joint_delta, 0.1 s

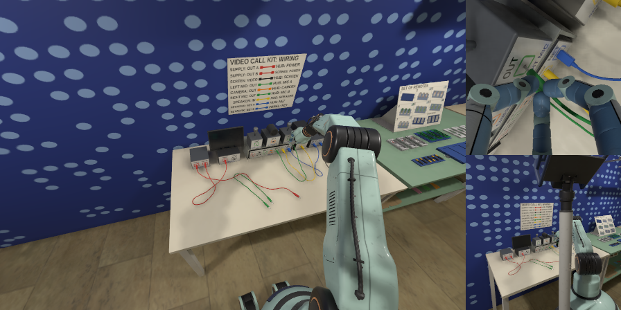R joints 31 54 57 -145 -38 -55, 684 -343 131, 54 1 -84, -84 -2 -54, 5, tips 0 -14 147, 8 4 143, -8 3 143. Torso joints 277. Base. Head -14 44. Camera 52 190 731, 70 -17 -69, -24 -97 0

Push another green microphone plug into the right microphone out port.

R511477586684572315507t500496500i502501500m498502500 B500500500
